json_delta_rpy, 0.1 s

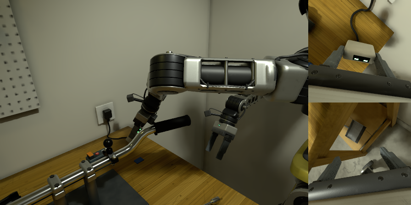R 293 164 880, 3 58 -82, 78 -53 -34, 100. L 555 348 950, 45 25 -86, 49 -87 0, 76. Camera -69 749 1370, 72 -59 -37, -65 -76 -6

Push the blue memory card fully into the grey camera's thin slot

{"left": {"rotation": {"roll": 0.1, "pitch": 0.0, "yaw": -0.2}, "grip": 0.81}}
